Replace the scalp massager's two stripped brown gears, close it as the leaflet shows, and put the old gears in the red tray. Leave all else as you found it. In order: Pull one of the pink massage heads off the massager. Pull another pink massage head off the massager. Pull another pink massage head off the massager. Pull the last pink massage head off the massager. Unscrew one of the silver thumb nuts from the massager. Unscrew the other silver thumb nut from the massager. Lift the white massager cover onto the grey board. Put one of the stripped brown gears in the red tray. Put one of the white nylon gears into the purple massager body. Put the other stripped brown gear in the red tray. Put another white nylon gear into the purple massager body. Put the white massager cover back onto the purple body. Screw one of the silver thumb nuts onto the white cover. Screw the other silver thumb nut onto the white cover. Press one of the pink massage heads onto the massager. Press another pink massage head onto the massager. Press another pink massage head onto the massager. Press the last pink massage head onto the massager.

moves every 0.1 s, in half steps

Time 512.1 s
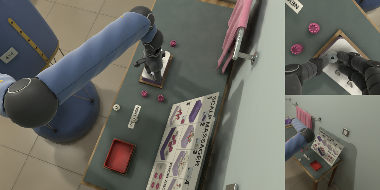C568 R502757381500600500464500593017t500482676i515518676m485524678e428640305

R499500506495500507500
R499500506493500508500e511488539
R501500504493500508500e507480543
R501498504493500508500e506480548
R500498502493500508500m500501501e506484548
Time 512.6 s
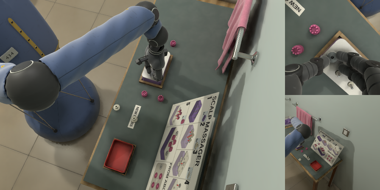C568 R502757381494600495464502593014t500483676i515516675m485524677e430636314

R500500502493500508500i500487494
R501500504492500508500
R501500504492500508500i499487495e514492552
R501502504492500508500e510486557
R498502502492500508500e509486558
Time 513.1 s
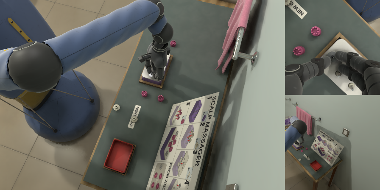C568 R503756381487599490463505593011t500486675i515515675m485523677e431633325

R500502502492500508500e507490558
R500502502492500508500i500487494
R500502502492500508500i500486494
Rt500507497
Rt500504498i500486493m500503501
